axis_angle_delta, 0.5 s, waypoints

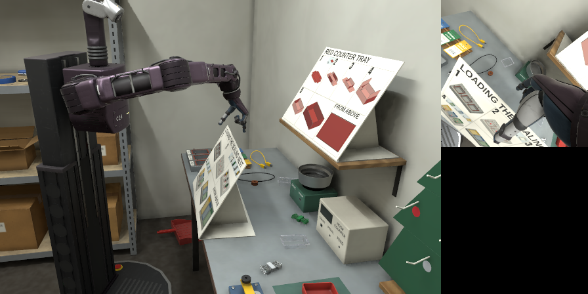R 500 135 305, -31 -14 -94, 85 39 -34, 61, tips 13 -11 103, 13 89 104, 5 36 63, -8 34 57, -18 33 51. Base. Camera 718 -1128 705, -19 92 -35, 98 21 1

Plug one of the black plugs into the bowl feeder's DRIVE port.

position: -0.2 -0.1 0.1; gripper: 6.1; thumb: 0.0 0.1 0.0; index: 0.0 -0.1 0.1; middle: 0.1 0.0 0.0; ring: 0.0 0.0 -0.1; little: 0.0 0.0 -0.1
base: 1.2 0.6 2.3
